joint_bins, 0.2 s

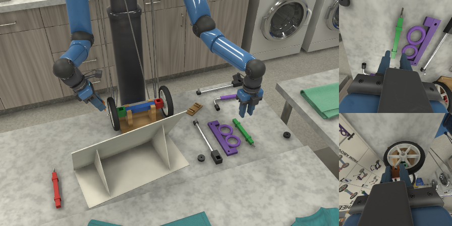R joints 15 3 106 30 -111 80, 443 -203 169, 4 48 -88, -99 -7 -8, 23. L joints 18 31 60 0 -92 -12, 591 379 117, -1 0 -100, 10 -99 0, 28. Torso joints 777. Base. Camera 1489 -206 1062, -71 20 -68, 27 96 0

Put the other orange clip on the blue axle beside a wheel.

127 124 122 124 131 126 47 128 128 128 128 128 128 77 128 128 128 128
